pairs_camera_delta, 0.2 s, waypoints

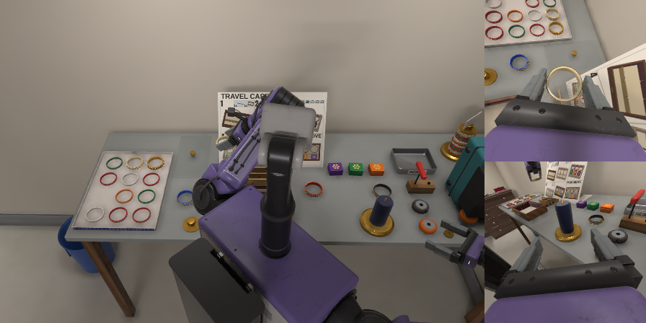R 599 223 1139, -69 -34 64, 71 -51 49, 94. L -63 -78 1365, -67 29 69, 37 -66 65, 69. Base. Camera 1858, -2 -70 -71

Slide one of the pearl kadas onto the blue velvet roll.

R: position x=+0 y=-1 z=+0 rotation rx=-0.1 ry=-0.1 rz=-0.5 | L: position x=+66 y=-1 z=-6 rotation rx=+0.2 ry=+7.4 rz=+6.8 grip=-3 | base forward=+1 left=+0 turn_left=+0.0
